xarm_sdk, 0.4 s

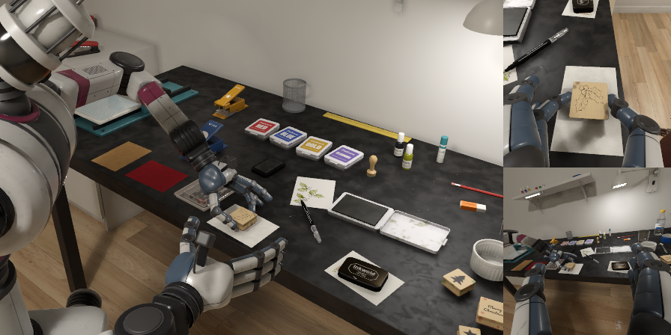R 560 -231 273, 50 86 -7, 86 -51 -10, 126, tips 0 -75 145, 23 74 147, 0 74 147, -23 74 147. L 607 168 26, 53 -50 -68, -73 -68 -7, 49, tips 0 38 145, 23 -78 145, 0 -29 146, -23 -78 145. Camera 522 -868 795, 9 85 -52, 99 -10 0
right.set_servo_cartesian([560.4, -231.0, 273.0, -124.5, -82.8, 4.1])
right.set_gripper_position(850)
right.move_thumb(0.0, -75.3, 145.1)
right.move_index(23.0, 73.6, 146.7)
right.move_middle(0.0, 73.6, 146.7)
right.move_ring(-23.0, 73.6, 146.7)
left.set_servo_cartesian([607.0, 167.7, 26.2, -174.4, -46.8, -50.9])
left.set_gripper_position(331)
left.move_thumb(0.0, 38.0, 144.9)
left.move_index(23.0, -77.8, 144.6)
left.move_middle(0.0, -28.8, 146.3)
left.move_ring(-23.0, -78.4, 144.7)

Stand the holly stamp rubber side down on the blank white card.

right.set_servo_cartesian([560.5, -231.1, 272.9, -124.3, -82.8, 4.0])
left.set_servo_cartesian([607.2, 168.7, 23.2, -174.4, -46.8, -50.9])
left.set_gripper_position(381)
left.move_thumb(0.0, 42.8, 144.9)
left.move_index(23.0, -77.8, 144.5)
left.move_middle(0.0, -33.1, 146.7)
left.move_ring(-23.0, -79.4, 144.7)
